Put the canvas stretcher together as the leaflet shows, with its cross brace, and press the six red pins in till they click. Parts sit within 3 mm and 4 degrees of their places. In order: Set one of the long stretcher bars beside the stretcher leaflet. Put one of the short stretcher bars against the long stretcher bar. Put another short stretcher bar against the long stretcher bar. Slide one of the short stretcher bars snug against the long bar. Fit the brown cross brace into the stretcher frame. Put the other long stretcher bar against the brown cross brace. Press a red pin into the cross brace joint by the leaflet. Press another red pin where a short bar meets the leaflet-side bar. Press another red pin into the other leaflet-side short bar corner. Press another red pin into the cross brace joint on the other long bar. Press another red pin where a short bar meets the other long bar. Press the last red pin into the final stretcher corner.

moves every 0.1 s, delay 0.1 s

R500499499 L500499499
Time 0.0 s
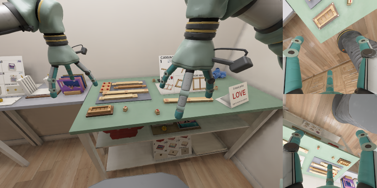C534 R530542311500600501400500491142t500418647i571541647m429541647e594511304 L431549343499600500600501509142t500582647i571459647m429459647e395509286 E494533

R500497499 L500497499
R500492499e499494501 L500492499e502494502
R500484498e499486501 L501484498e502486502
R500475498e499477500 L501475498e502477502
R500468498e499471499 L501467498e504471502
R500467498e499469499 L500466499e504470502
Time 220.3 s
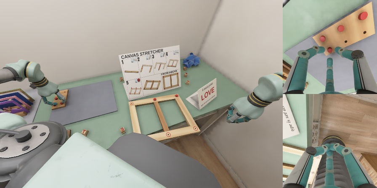C548 R610614310499600501501501400000t500494646i504503647m495502647e634546244 L370628351500600500467500594031t500524646i521488646m480488646e366544284 E527548

hold
L500503499500500500500
L500507499
L501509499
L501508499
hold
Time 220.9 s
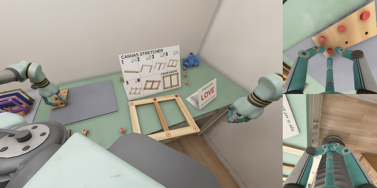C548 R610614310499600501501501400000t500494646i504503647m495502647e634546244 L370630351499600500467500594031t500524646i521488646m480488646e366545285 E527548

hold
hold
hold
L500499499t500495500i496502500m504502500
hold
Lt500495500i496502500
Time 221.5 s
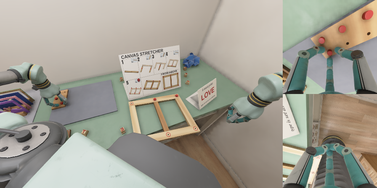C548 R610614310499600501502501400000t500494646i504503647m495502647e634546244 L370631351499600500467500594028t500522647i520489646m481489646e366545286 E527548

Lt500495500i496502500m504502500
Lt500495500i496502500m504502500
Lt500495500i496502500m504502500
Lt500495500i496502500m504503500
Lt500495500i496502500m504503500
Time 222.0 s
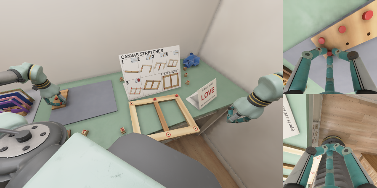C548 R610614310499600501501501400000t500494646i504503647m495502647e634546244 L370632351499600500467500594015t500514647i514492647m486492646e366545286 E527548

Lt500501500i499500500m504503500
Lt500496498i494504497m505503497
Lt500491495i488507493m511506493
Lt500489495
hold
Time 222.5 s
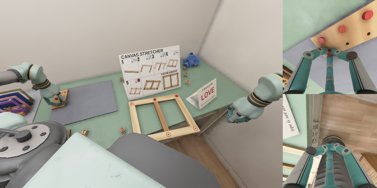C548 R610614310499600501501501400000t500494646i504503647m495502647e634546244 L370631351499600500467500594011t500513647i513493646m489493646e366545286 E527548

Lt500491496
Lm510506494
Lt500491495i488507493
L501497498
L501494498
L500493498i487507493m511507494
Lt500490495m511507493
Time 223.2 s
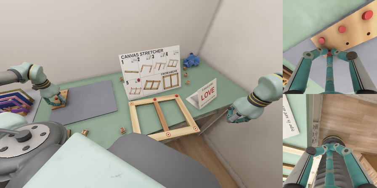C548 R610614310499600501502501400000t500494646i504503647m495502647e634546244 L370631351499600500467500594010t500512646i513493646m489493646e366545285 E527548

Li487508492m512507493
hold
Lt500489495i486508492
hold
L501497499t500489494i486509491m513507492
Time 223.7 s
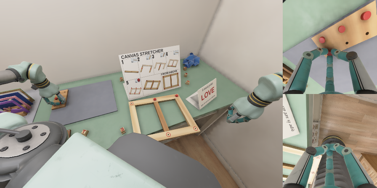C548 R610614310499600501501501400000t500494646i504503647m495502647e634546244 L370630351499600500467500594010t500512646i512493646m489493646e366545285 E527548

L504488499t500488494i485509491
L509479499m514508492
L521476499
L535480499
L546488500
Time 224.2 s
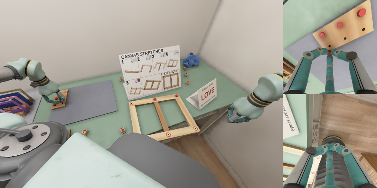C548 R610614310499600501501501400000t500494646i504503647m495502647e634546244 L374625351499600500467500594010t500512646i512493646m489493646e366544284 E527548

L554494500e504506514
L563497500499498500500e505510518
L572497499500495499500
L581497498500490499500
L587498497500486499500
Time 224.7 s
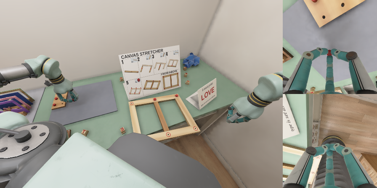C548 R610614310499600501501501400000t500494646i504503647m495502647e634546244 L396623351499600499464500593010t500512646i512493646m489493646e367545288 E527548

L590500498500481500500
L590501499500477500500
L590501500500473500500
L590499501500471499500
L590498502500469499500
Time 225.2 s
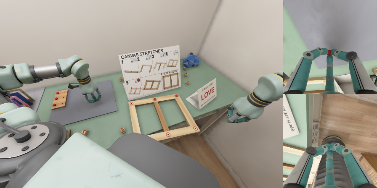C548 R610614310499600501501501400000t500494646i504503647m495502647e634546244 L431624351499600499440500580010t500512646i512493646m489493646e375552305 E527548

L588497502500469499500e555520561
L584498501500470499500e558520556
L577500499500472500500
L565500498500476500500
L553500497500480499500
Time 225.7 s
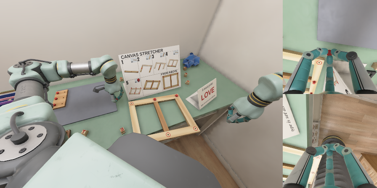C548 R610614310499600501501501400000t500494646i504503647m495502647e634546244 L464624352500600499414500551010t500512646i512493646m489493646e395560327 E527548

L544499497500483499500
L540499497500485499500
L536501498500487500500
L530503499500489500500
L520503500
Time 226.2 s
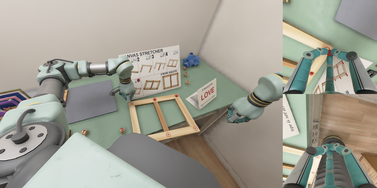C548 R610614310499600501501501400000t500494646i504503647m495502647e634546243 L481624352501600499405501530010t500512646i512493646m489493646e410565337 E527548

hold
hold
L500499499
hold
hold
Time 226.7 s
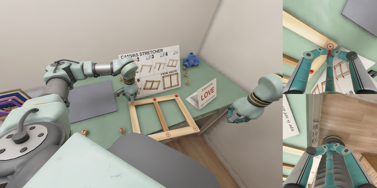C548 R609614310499600501501501400000t500494646i504503647m495502647e634546243 L485625352501600499403501526010t500512646i512493646m489493646e415567339 E527548

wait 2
L498501499
L497502499
L496504499i484510490
L497505499
L498506499
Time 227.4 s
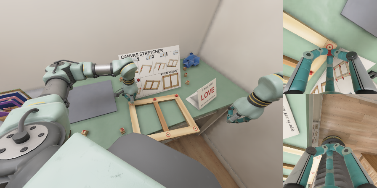C548 R610614310499600501501501400000t500494646i504503647m495502647e634546243 L484626352501600499403501526010t500512646i512493646m489493646e414567339 E527548

L499506499
L500506499
L500506499
L500506498
L500505498
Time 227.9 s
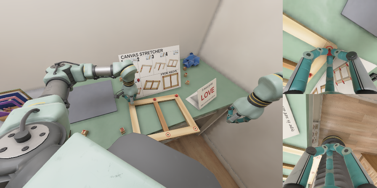C548 R610614310499600501501501400000t500494646i504503647m495502647e634546243 L484629352501600499403501526010t500512646i512493646m489493646e414569338 E527548

hold
hold
hold
Lt501485492i481511488m516509490
Lt501479487i474515480m524513483
L500500499t501478486i473516479m525514481
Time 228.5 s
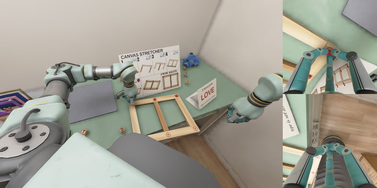C548 R610614310499600501501501400000t500494646i504503647m495502647e634546244 L484630352501600499403501526010t500512646i512493646m489493646e414570338 E527548

L500502499t501479486
L500503499t501479487m525514482
L500506499
L499507500
L499509500
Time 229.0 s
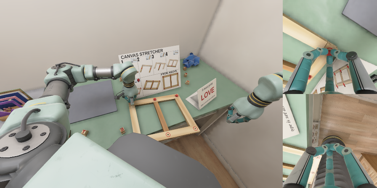C548 R610614310499600501501501400000t500494646i504503647m495502647e634546244 L484631352501600499403501526009t500511645i512493646m489493645e414570338 E527548

L499509500
L499510500500499501500
L500509500
L500508499i473515480m525515480
L499508499500500500500
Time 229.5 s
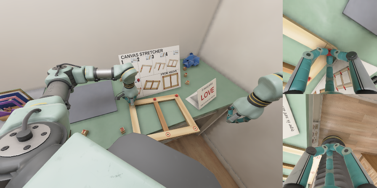C548 R610614310499600501501501400000t500494646i504503647m495502647e634546244 L484633353500600499403501525009t500511645i512493645m490493645e414571339 E527548

L499506499
L499504499
L499501499
L499499499
L499497498
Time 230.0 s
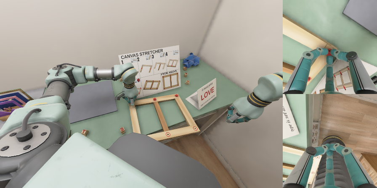C548 R610614310499600501501501400000t500494646i504503647m495502647e634546244 L484633352500600499403500525009t500511645i512493645m490493645e414571339 E527548

L499496498
hold
hold
hold
hold
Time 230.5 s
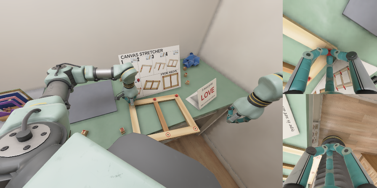C548 R610614310499600501501501400000t500494646i504503647m495502647e634546243 L483632352500600499403501525009t500511645i512493646m490493645e414571338 E527548

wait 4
L499498500
hold
hold
L500498499
hold
hold
Lt500488494i484510491m515509491
L500498499t500499499i498501499m502501499
Lt500501500i501499500m499499500
Lt500502500i502499500m498499500
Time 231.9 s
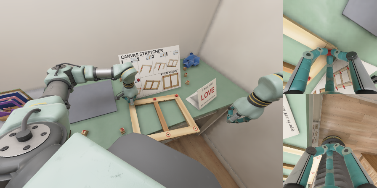C548 R610614310499600501501501400000t500494646i504503647m495502647e634546243 L483632352500600499403501525011t500512646i513493646m489493646e414570338 E527548

L500498499t500503499i502498499m497498499
Lt500508500i506497500m494497500
Lt500509500i507496500m493496501
Li505497501
Lt500504501m496498501
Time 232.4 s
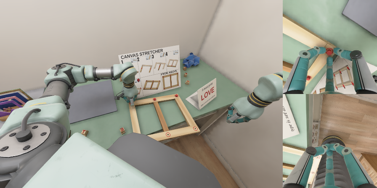C548 R610614310499600501501501400000t500494646i504503647m495502647e634546243 L483632352500600499403501525027t500521646i520489646m482489646e414570338 E527548

hold
L500494499
L500483499
L494474499500502500500
L480474498500507500500
L466480498500512500500
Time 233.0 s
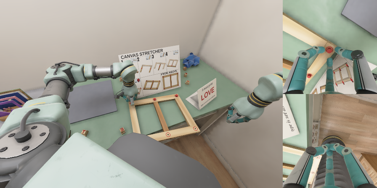C548 R610614310499600501501501400000t500494646i504503647m495502647e634546243 L483628352500600499403501526032t500524647i521488647m480488646e414569338 E527548

L455487498500515500500
L448492498500517500500
L442496498500520500500
L434498497500522500500
L425500495500525500500
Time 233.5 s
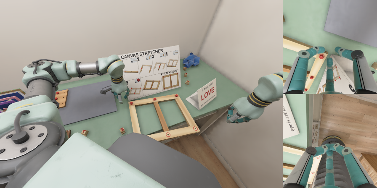C548 R610614310499600501501501400000t500494646i504503647m495502647e634546243 L467623352500600499410501544032t500524647i521488647m480488646e399562331 E527548

L419500494500526500500
L416499493500527501500
L415498494500527501500
L416498497501526501500
L416499498500526500500
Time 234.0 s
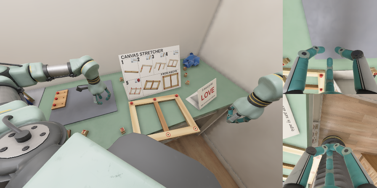C548 R610614310499600501501501400000t500494646i504503647m495502647e634546244 L437623350500600499430501572032t500524647i521488647m480488646e379554311 E527548

L415499497500524500500e474481451
L414499496500522500500e479485454
L413499495501519500500
L415498495501516500500
L417497495500512501500
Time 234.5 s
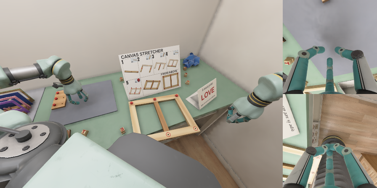C548 R610614310499600501502501400000t500494646i504503647m495502647e634546244 L403623350500600499456501590032t500524647i521488647m480488646e368546291 E527548

L423497495500508501500
L432497496
L439498496e497499489
L445501496
L452505496
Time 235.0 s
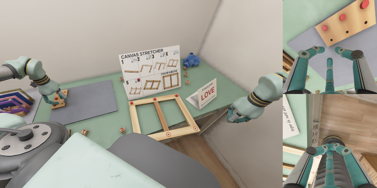C548 R610614310499600501501501400000t500494646i504503647m495502647e634546244 L374623348500600499466501594032t500524647i521488647m480488646e366542282 E527548

L464511497
L477512498
L489509499
hold
hold
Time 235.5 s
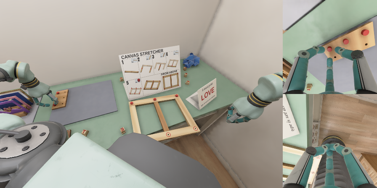C548 R610614310499600501501501400000t500494646i504503647m495502647e635546244 L360627348500600499467501594032t500524647i521488647m480488646e366544282 E527548

hold
hold
hold
L501498498
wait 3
L501505498
L502510498
L503512498
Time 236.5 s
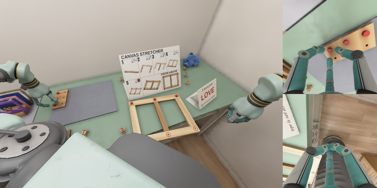C548 R610614310499600501501501400000t500494646i504503647m495502647e634546244 L360628348499600499466501594032t500524647i521488647m480488646e365544282 E527548

L502510499
L502505499
hold
hold
hold
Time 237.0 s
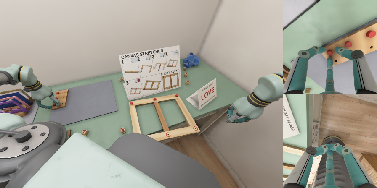C548 R610614310499600501502501400000t500494646i504503647m495502647e634546244 L361632347499600499466501594032t500524647i521488647m480488646e366545283 E527548

hold
Lt500495500i496502500m503502500
Li495503500m504503500
Lt500494500
Lt500494500i495503500m504503500
Lt500495500i495503500m504502500
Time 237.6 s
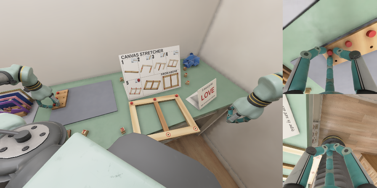C548 R610614310499600501501501400000t500494646i504503647m495502647e634546244 L361632347499600499466501594022t500518647i517490647m483490647e366545283 E527548

Lt500494500i495503500m504502500
Lt500494500i495503500m504502500
L501496499t500499500i499501500m504502500
L501495498m504503500
L501495498t500495498i495503498m503502499
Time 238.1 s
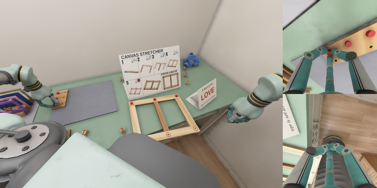C548 R610614310499600501501501400000t500494646i504503647m495502647e634546244 L361631348499600499466501594013t500514648i513492648m487493647e366545283 E527548

Lt500489495i488507494m508505495
Lt500487494i485509492m511506493
hold
L500498499
hold
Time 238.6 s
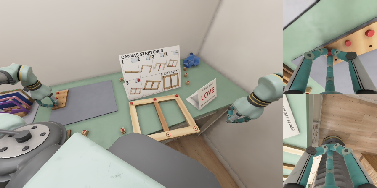C548 R610614310499600501502501400000t500494646i504503647m495502647e634546244 L361631347499600499466501594010t500512647i512492647m488494646e366544283 E527548

L502492499t500489495
L505482499
L514476498
L529476498
L542483497501501500500
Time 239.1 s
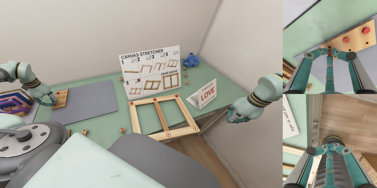C548 R610614310499600501501501400000t500494646i504503647m495502647e635546244 L363626347499600499466501594010t500512647i512492647m488494646e366543282 E527548

L550490497e500501500
L555496496e501504505
L562498495e502506509
L570498495500501499500e504506516
L577498492e505508520
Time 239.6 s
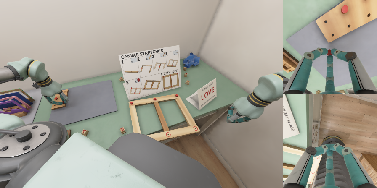C548 R610614310499600501501501400000t500494646i504503647m495502647e634546244 L383623347499600500467500594010t500512647i512492647m488494646e365542281 E527548

L583499492
L587500494500501500500t500490495i487510492m512505493
L590500496
L590500495
L589498494500501499500
